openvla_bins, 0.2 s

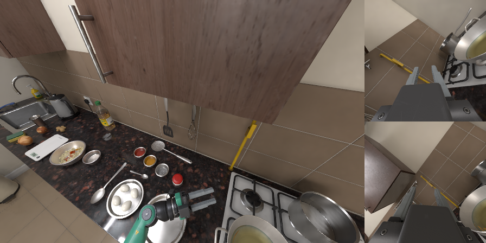R 144 383 218, 47 -78 40, 59 62 51, 50. L 115 291 477, 97 -21 14, 21 98 5, 34. Base. Camera 772, 0 -77 -64

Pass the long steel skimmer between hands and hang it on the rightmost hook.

128 128 128 128 128 128 159 128 128 128 128 128 128 108 133 153 119
